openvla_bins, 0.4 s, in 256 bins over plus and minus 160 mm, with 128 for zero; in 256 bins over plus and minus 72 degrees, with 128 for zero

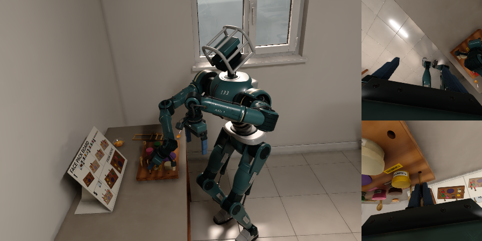R -169 254 1541, -55 63 55, -27 49 -83, 8. L 67 106 1195, 9 88 47, -51 -37 78, 110. Base. Camera 1017, -9 -88 -47

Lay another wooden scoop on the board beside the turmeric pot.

128 130 129 128 128 128 0 128 128 128 128 128 128 255 128 128 128
